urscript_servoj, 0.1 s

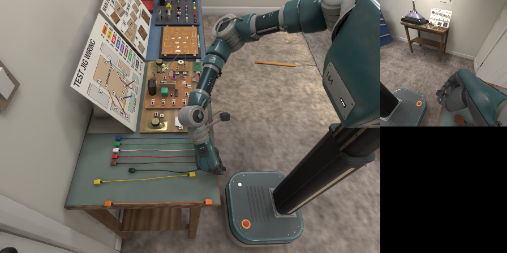R joints 52 33 -92 92 -77 52 142, 326 33 806, -47 0 -88, 1 100 -1, 2, tips 15 36 124, 16 61 125, 7 45 63, -10 42 56, -22 42 51. Torso joints 778. Base. Camera 455 369 1550, -3 -57 -82, -100 3 1
servoj([0.8994, 0.5768, -1.5994, 1.6098, -1.3514, 0.9049, 2.4770])
rq_move(250)
set_thumb([0.015, 0.036, 0.124])
set_index([0.016, 0.061, 0.125])
set_middle([0.007, 0.045, 0.063])
set_ring([-0.010, 0.042, 0.056])
set_little([-0.022, 0.042, 0.051])
set_torso([0.778])
set_base([0.000, 0.000, 0.0000])

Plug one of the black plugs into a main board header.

servoj([0.9476, 0.6010, -1.5902, 1.6744, -1.3670, 0.9130, 2.5291])
rq_move(255)
set_thumb([0.018, 0.059, 0.114])
set_index([0.020, 0.037, 0.115])
set_ring([-0.010, 0.042, 0.057])
set_base([0.000, 0.000, -0.0001])
